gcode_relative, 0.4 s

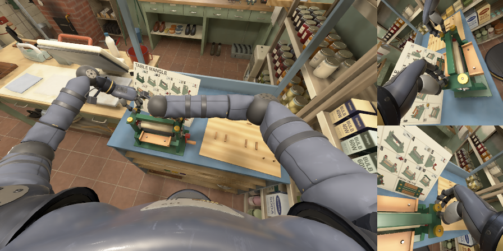R 482 67 219, 0 0 -100, 83 -56 0, 12, tips 7 34 123, 26 61 125, 4 60 124, -10 42 57, -21 41 52. L 523 294 220, 0 0 -100, -19 98 0, 0, tips 34 -46 119, 24 -62 126, 4 -54 123, -10 -41 57, -22 -40 52. Base. Camera 120 4 747, 52 3 -85, 6 -100 0

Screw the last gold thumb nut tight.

T1 G91 G1 X0.0 Y0.0 Z0.0 A0.0 B0.0 C0.0 S20.3
T1 M100 (thumb) -8.0 -19.1 4.5
T1 M100 (index) 2.3 11.3 2.1
T1 M100 (middle) -1.7 12.2 3.2
T1 M100 (ring) 0.1 0.0 1.2
T1 M100 (little) -0.1 -0.8 1.7
T2 G91 G1 X-0.6 Y-0.2 Z0.4 A-0.2 B0.2 C0.1 S40.7
T2 M100 (thumb) -5.3 46.1 12.1
T2 M100 (index) 2.6 -29.9 5.7
T2 M100 (middle) 0.1 -27.7 6.0
T2 M100 (ring) 0.4 1.6 7.4
T2 M100 (little) -0.4 1.4 7.0
